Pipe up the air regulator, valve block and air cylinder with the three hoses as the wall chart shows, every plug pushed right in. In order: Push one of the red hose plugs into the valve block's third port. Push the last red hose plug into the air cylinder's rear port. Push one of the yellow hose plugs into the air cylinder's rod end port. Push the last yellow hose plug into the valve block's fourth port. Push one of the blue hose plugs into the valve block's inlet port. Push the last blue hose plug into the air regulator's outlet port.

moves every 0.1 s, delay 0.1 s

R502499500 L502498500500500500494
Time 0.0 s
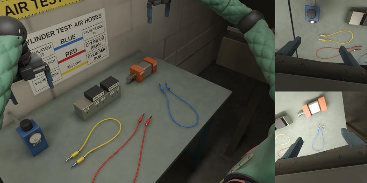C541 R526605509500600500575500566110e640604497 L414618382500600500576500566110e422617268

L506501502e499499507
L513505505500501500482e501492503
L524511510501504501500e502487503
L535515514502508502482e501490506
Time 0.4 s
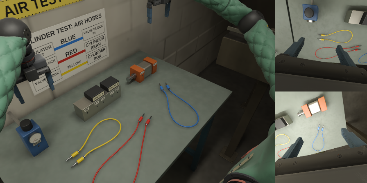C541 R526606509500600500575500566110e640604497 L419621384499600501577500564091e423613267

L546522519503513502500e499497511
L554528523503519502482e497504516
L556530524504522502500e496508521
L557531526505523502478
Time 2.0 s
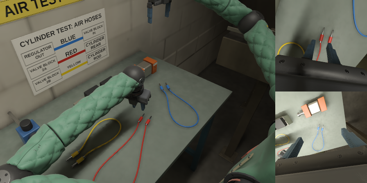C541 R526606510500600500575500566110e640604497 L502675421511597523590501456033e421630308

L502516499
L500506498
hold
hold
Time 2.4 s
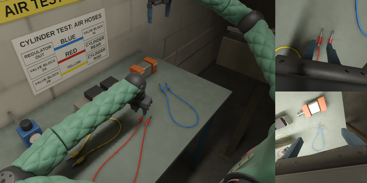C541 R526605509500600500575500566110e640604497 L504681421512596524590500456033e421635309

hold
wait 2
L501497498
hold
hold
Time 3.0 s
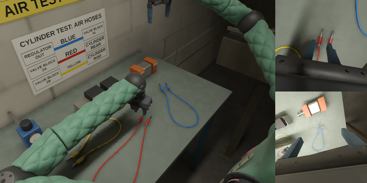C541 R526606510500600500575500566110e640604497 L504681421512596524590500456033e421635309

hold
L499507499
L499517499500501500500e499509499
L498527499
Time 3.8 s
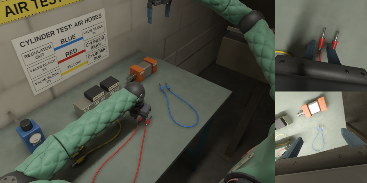C541 R526606510500600500575500566110e640604497 L503693421512596523589500455033e421641308

hold
L501499499500500500467
hold
L500499499
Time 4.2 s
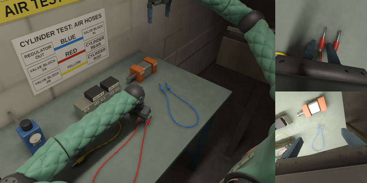C541 R526606510500600500575500566110e640604497 L503695421512596523589500455019e421642308

hold
hold
hold
L500491499
L500483499500499500500
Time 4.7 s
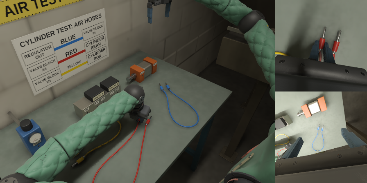C541 R526606510500600500575500566110e640604497 L503695421512596523589500455014e421643308

L500475500501493500500
L498472502501484500500e501486506
L495472507500475500500e501483509
L491476511499469500500
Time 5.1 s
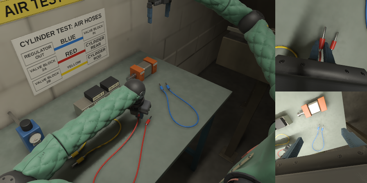C541 R526606510500600500575500566110e640604497 L502687421509596525594500465014e421638308

L487484515500466500500
L484490518500465501500
L483497519500465501500
L483500520500465500500e505498523
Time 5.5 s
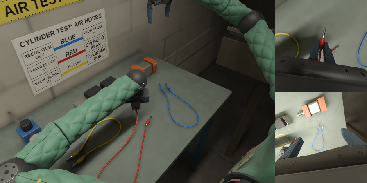C541 R526606510500600500575500566110e640604497 L497680428496597526599500513014e422632315

L482502520501466500500e506498523
L482503519501466501500e507500525
L482505519500471501500e506505523
L481506518500479500500e505506518
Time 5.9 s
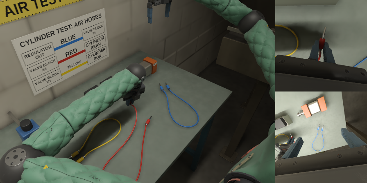C541 R526606510500600500575500566110e640604497 L489681437484596521580500560014e424631324

L483507516500489500500e503507512
L486505511e502505507
L492502506e502505506
L498499501501500500500
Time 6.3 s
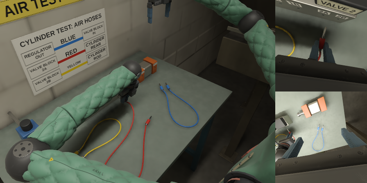C541 R526606510500600500575500566110e640604497 L482684445480597517567501574014e426631328

hold
hold
L495502498
L490504497
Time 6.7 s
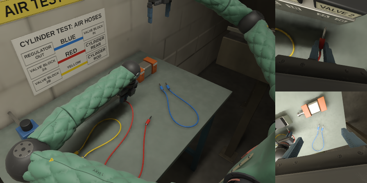C541 R526606510500600500575500566110e640604497 L482684445480596518567500574014e425632328

L488503499
L490501501
L492500503
L494499504
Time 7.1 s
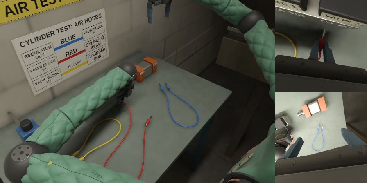C541 R526606510500600500575500566110e640604497 L478686446480596517567500574014e425633327

L494498504
L494498505
L492499507
L491499507
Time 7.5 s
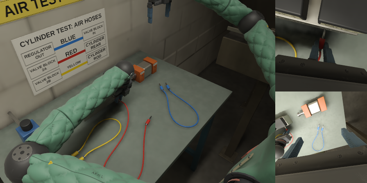C541 R526606510500600500575500566110e640604497 L474686448480596517567500575014e425633327

L490499508
L490499508
L490499508e502500506
L491499507
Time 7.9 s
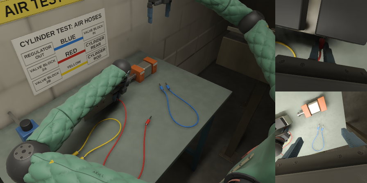C541 R526605509500600500575500566110e640604497 L471686451481597517567501575014e426633329

hold
L494499504
hold
hold
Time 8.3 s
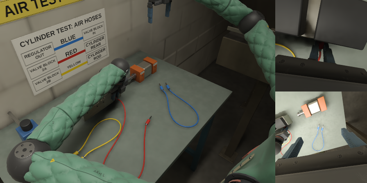C541 R526605509500600500575500566110e640604497 L471686451481597516567501574014e426633329

R507499503e506494499 L498499501502500502519
R517498508e517489498 L500498499
R533497516500500501500e533483496 L502492497
R545498522e544478492 L505482495
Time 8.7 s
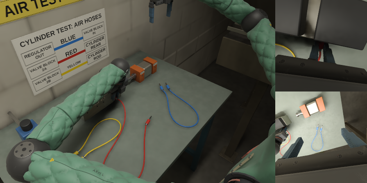C541 R531606512500600500575500566110e649599496 L470686452481597516567501574030e426632329

R557496528e551473488 L511469491501504501500
R561495530e547480488 L517462486501509500500
R563496533e543496492 L524464479500520500500
R561499534e535511497 L530472473500531500500
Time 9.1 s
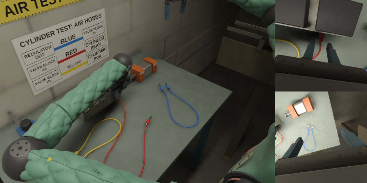C541 R555605525499600500575501566110e673592491 L476673447482596520574500568033e425626325

R560501536e532515498 L537483469500536500500
R559501535e529514497 L540492467500537499500
R562499535e528514496 L543497465499538499500
R561498532e525513496 L543499464499538499500
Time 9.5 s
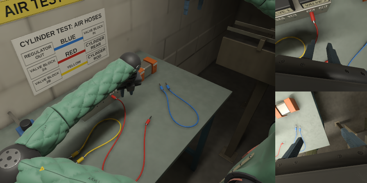C541 R578606539499600499575501566110e686596489 L489667436492596526596501528033e423625318

R556497529e520510496 L542505465500537500500
R549497526e515508497 L539512467500536500500
R535497519 L530522475499530499500
R522498511 L520527484499522499500
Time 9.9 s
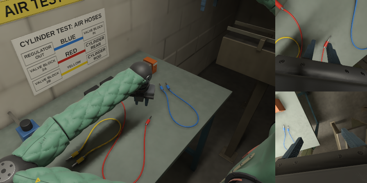C541 R604606553499600499575501566110e699602485 L508670420507596526595501470033e421631312

R510499505 L510528490500512499500
L504521495500505499500
L501510498
hold
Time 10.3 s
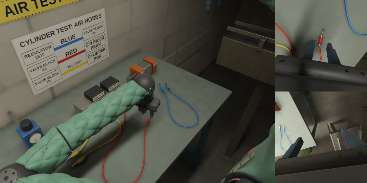C541 R608606555499600500575501566110e700603485 L512681417512596524589500455033e421637312

hold
hold
hold
hold
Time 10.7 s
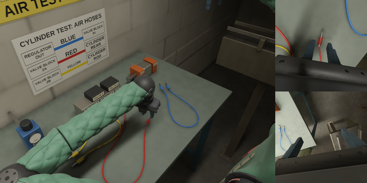C541 R608606555499600500575501566110e700603485 L512681417512596524589500455033e421637312

R499497497 L499499498
R499496496
hold
hold
hold
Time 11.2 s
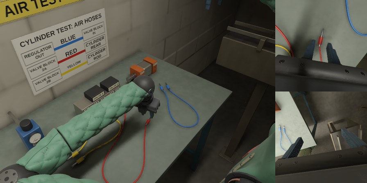C541 R608605555499600500575501566110e700602485 L512681417512596524589500455033e421637311

L500507498
L500516497
L499525497
L498528497500499500500
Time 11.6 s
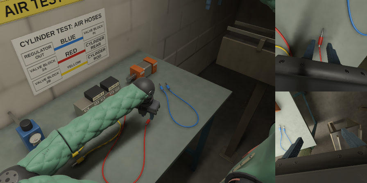C541 R608605555499600500575501566110e700603485 L512685417512596523589500455033e421639311

L499524497
L500515497
L500506498
hold
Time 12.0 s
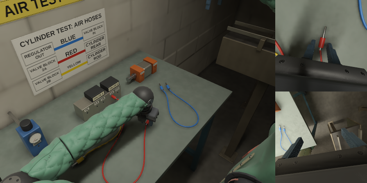C541 R608605555499600500575501566110e700603485 L511695416512597523590500456033e421645310

L500499499
L500499499501500500467
hold
hold
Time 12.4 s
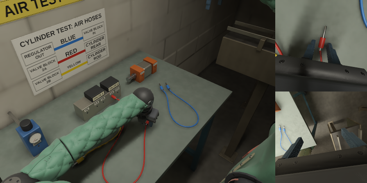C541 R608605555499600500575501566110e700602485 L511695416512596524590500456023e421645309

hold
hold
hold
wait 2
L500490499e501495504
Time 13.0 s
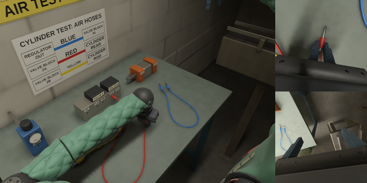C541 R608605555499600500575501566110e700603485 L511695416512596524590500456014e421645309

L500480499e501487505
L502465502500497500500
L505456508500493500500
L510453523500487500500
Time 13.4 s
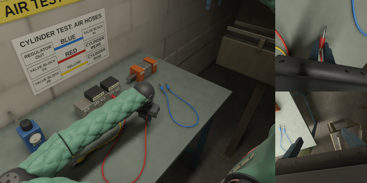C541 R608605555499600500575501566110e700603485 L512685417511596524591500459014e421640311

L517461538500481500500
L523477549500478500500e519480564
R500498499 L525491555500477500500
L525499555500477500500
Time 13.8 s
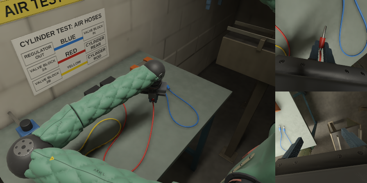C541 R608606555499600500575501566110e700603485 L521672437503597526599500489014e429628336

L526502556501476500500
L526501557501476501500
L524501555501477501500e537496560
L525501556501477500500e541496559
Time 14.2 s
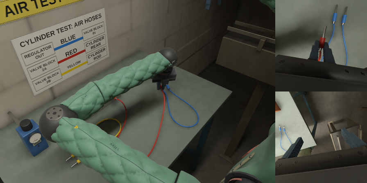C541 R608605555499600500575501566110e700603485 L531673459495597525598500520014e439627357

L525501554501477500500e542498554
L525502554501477500500
L523503555501477501500
L520505558501476501500
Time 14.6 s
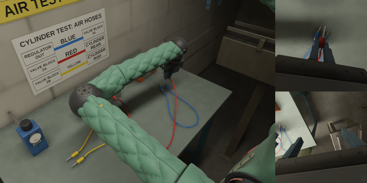C541 R608605555499600500575501566110e700603485 L543675486485597521583501555014e462624385

L515508557502478500500e550508544
L503514551502484500500e542510534
L492519544501491500500
L485518529501496500500
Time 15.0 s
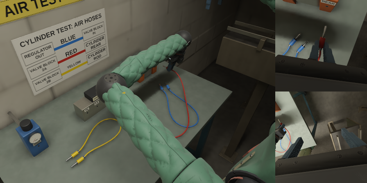C541 R608606555499600500575501566110e700603485 L546681509480597517567501574014e479627398

L485512516
L490506505
hold
L500499499
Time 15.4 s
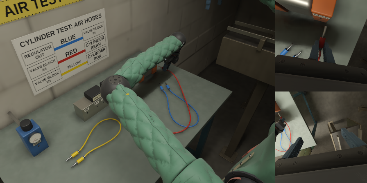C541 R607605555499600500575501566110e700602485 L542684513480596517566500575014e480629399

hold
L499499498
L494501495
L490502493
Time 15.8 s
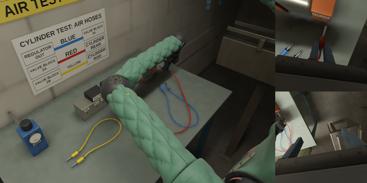C541 R608605555499600500575501566110e700602485 L542684513480596517567500575014e480630399

L490502494
L492501497
L494500501
L494499503
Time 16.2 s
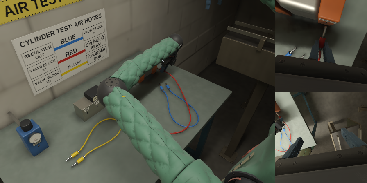C541 R608605555499600500575501566110e700602485 L538686512480596517567500575014e477631397

L494498504
L493498505e508501506
L491498506
L489498508
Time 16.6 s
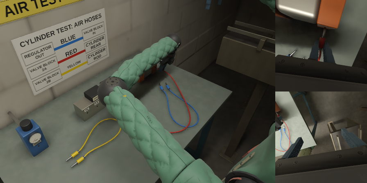C541 R608605555499600500575501566110e700602485 L535686515480596517567500575014e477630398

L490499508
L490499508
L490499508
L490499507
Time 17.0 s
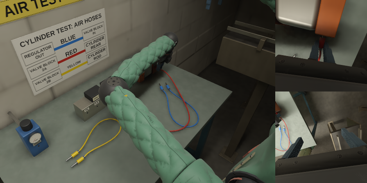C541 R608605555499600500575501566110e700602485 L532686517481597516567501575014e478631398

L493499505
L495499503
hold
hold
L497499501502500501519
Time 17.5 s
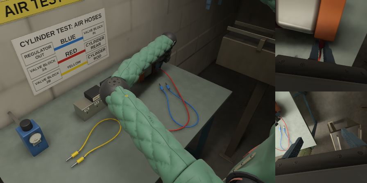C541 R608605555499600500575501566110e700602485 L531686518481597516567501575014e478631399

L499498500
L501491498
L504480494
L504465487e502484501
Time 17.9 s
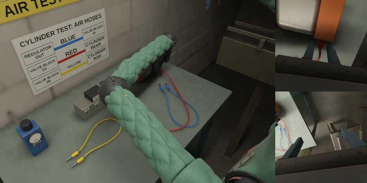C541 R607606555499600499575501566110e700602485 L531683518480596517566500575033e477629398

L501457478500498500500e495480494
L488460463500493500500e481482483
L475471450500489500500e469490474
L464485443500485500500e463497468
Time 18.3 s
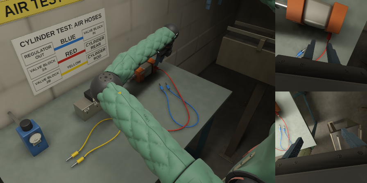C541 R608605555499600500575501566110e700602485 L529669507479596517562500579033e472622393

L460495440499482499500e460502462
L459499440499480499500e463504462
L461498442499480500500e465504460
L460499440499480500500e467504459
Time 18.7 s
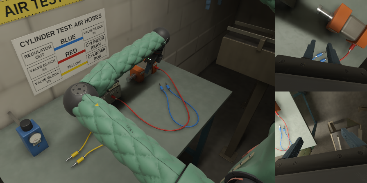C541 R607605555499600500575501566110e700602485 L512666483476596511539499592033e454619375

L461500441499481500500e469507458
L460501441499481500500e471506456
L459501442499481500500e473500453
L458501440499480500500e476485448
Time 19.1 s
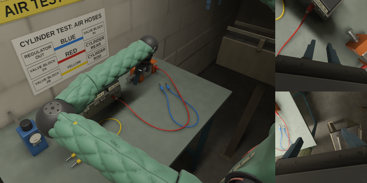C541 R608605555499600500575501566110e700602485 L493667456473596503509500600033e436619349

L459500440499480499500e478486446
L459499439499480499500e479497445
L459500440499480500500e481506446
L459500441499480500500e483507444
